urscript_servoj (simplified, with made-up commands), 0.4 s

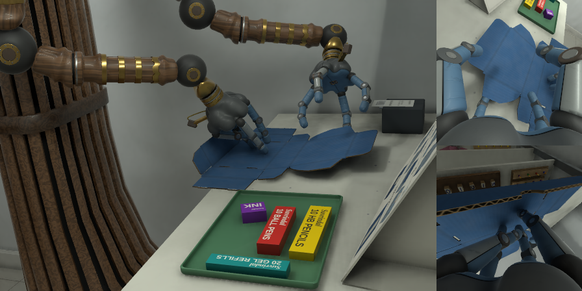R joints -11 -15 -24 95 1 -47 -13, 446 107 825, 41 40 -82, 59 57 57, 0, tips 0 28 161, 31 7 189, -1 36 190, -29 6 189. L joints 9 17 12 63 45 -93 51, 650 190 889, 8 -77 -64, -32 -63 71, 150, tips 0 85 179, 84 0 179, 0 -85 179, -85 0 179. Torso joints 623. Base. Camera 836 -1154 1254, -35 89 -30, 94 34 -9
right: servoj([-0.1896, -0.2570, -0.4148, 1.6585, 0.0249, -0.8237, -0.2204])
right: rq_move(255)
right: set_thumb([0.000, 0.028, 0.161])
right: set_index([0.031, 0.007, 0.189])
right: set_middle([-0.001, 0.036, 0.190])
right: set_ring([-0.029, 0.006, 0.189])
left: servoj([0.1556, 0.3027, 0.2036, 1.0915, 0.7897, -1.6283, 0.8853])
left: rq_move(59)
left: set_thumb([0.000, 0.085, 0.179])
left: set_index([0.084, 0.000, 0.179])
left: set_middle([0.000, -0.085, 0.179])
left: set_ring([-0.085, 0.000, 0.179])
set_torso([0.623])
set_base([0.000, 0.000, 0.0000])

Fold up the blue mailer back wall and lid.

right: servoj([-0.1867, -0.2466, -0.4242, 1.6348, 0.0117, -0.8293, -0.2003])
right: set_thumb([0.000, 0.029, 0.159])
right: set_index([0.031, -0.003, 0.189])
right: set_middle([-0.001, 0.032, 0.190])
right: set_ring([-0.038, -0.007, 0.190])
left: servoj([0.1404, 0.2192, 0.1965, 1.2697, 0.8167, -1.6825, 0.8796])
left: rq_move(61)
left: set_index([0.085, 0.000, 0.179])
left: set_middle([0.000, -0.083, 0.180])
set_torso([0.622])
set_base([0.000, 0.000, -0.0002])
